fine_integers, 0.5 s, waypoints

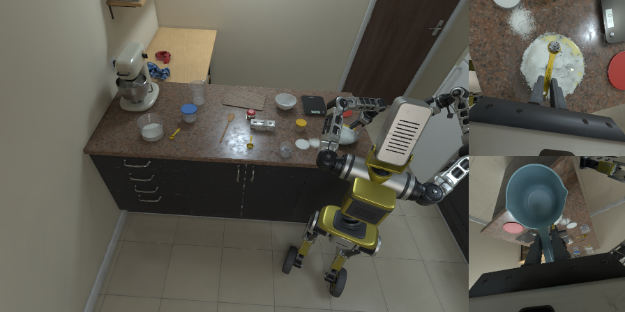R 522 -124 324, 2 57 -82, -100 4 0, 19. L 518 131 138, 4 39 -92, 100 -4 3, 13. Base. Camera -919 291 1213, 61 26 -74, 43 -90 3
52228,-12405,32393,-18318,19054,5748,1921,51753,13064,13795,-20479,-19757,-4469,1335,0,0,0

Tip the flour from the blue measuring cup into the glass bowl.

52193,-12385,32429,-18319,19058,5739,35,50751,14295,16247,-23655,-25245,-5819,22,1,2,2
